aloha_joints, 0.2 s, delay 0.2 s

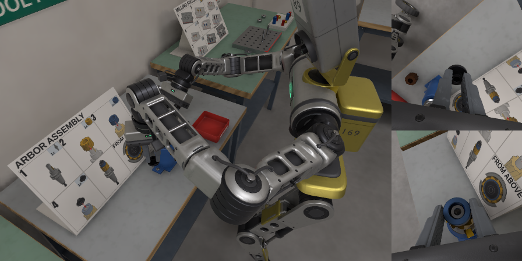R joints 65 15 -56 94 -118 74 4, 508 76 1017, 32 61 -73, 88 -47 0, 38. L joints 114 54 -98 92 -76 100 152, 460 290 1078, 0 0 -100, 92 39 0, 15. Torso joints 404. Base. Camera 241 727 1642, 16 -70 -70, -97 -23 1
[1.982, 0.944, -1.717, 1.612, -1.323, 1.744, 2.646, 0.14, 1.140, 0.256, -0.975, 1.645, -2.053, 1.284, 0.067, 0.35, 0.404, 0.000, 0.000, 0.000]

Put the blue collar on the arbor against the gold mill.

[1.982, 0.944, -1.716, 1.612, -1.322, 1.744, 2.646, 0.00, 1.128, 0.261, -0.980, 1.649, -2.062, 1.272, 0.065, 0.53, 0.404, 0.000, 0.000, 0.000]
